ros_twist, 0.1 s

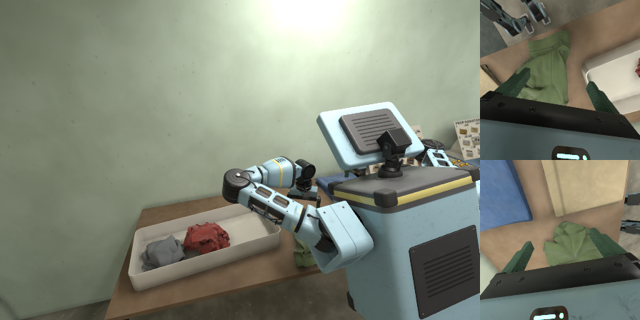R 463 -216 253, 0 0 -100, -99 11 0, 110. L 325 171 261, 0 0 -100, 61 79 0, 110. Base. Camera -428 635 906, 89 -23 -40, -29 -95 -9

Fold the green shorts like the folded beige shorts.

right_twist: {linear: {x: -0.059, y: 0.039, z: -0.032}, angular: {x: 0.00, y: 0.00, z: 0.09}}
right_gripper: {position: 0.110}
left_twist: {linear: {x: -0.041, y: -0.013, z: -0.070}, angular: {x: 0.05, y: 0.07, z: -0.26}}
left_gripper: {position: 0.110}
cmd_vel: {linear: {x: 0.000, y: 0.000}, angular: {z: 0.00}}
